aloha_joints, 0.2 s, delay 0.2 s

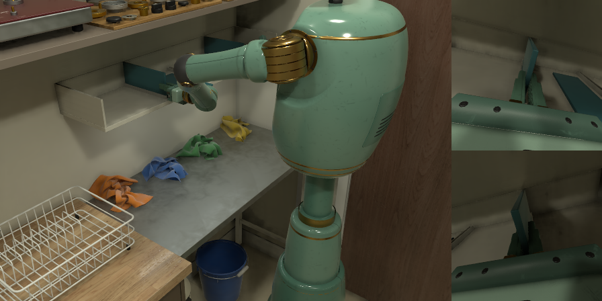R joints 59 50 -89 61 -63 -37 -11, 669 -438 1332, 100 0 0, 0 -100 -1, 8. L joints 78 7 -125 71 10 -87 -25, 640 53 1328, 100 -1 1, -1 -100 0, 7. Torso joints 705. Base. Camera -524 1175 1919, 54 -69 -48, -79 -61 -1
[1.356, 0.114, -2.178, 1.236, 0.180, -1.519, -0.430, 0.07, 1.035, 0.880, -1.550, 1.068, -1.105, -0.638, -0.194, 0.07, 0.705, 0.000, 0.000, 0.000]

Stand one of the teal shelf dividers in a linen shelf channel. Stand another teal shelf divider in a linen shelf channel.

[1.356, 0.109, -2.178, 1.224, 0.184, -1.503, -0.434, 0.32, 1.034, 0.874, -1.554, 1.055, -1.117, -0.638, -0.188, 0.32, 0.705, 0.000, 0.000, 0.000]
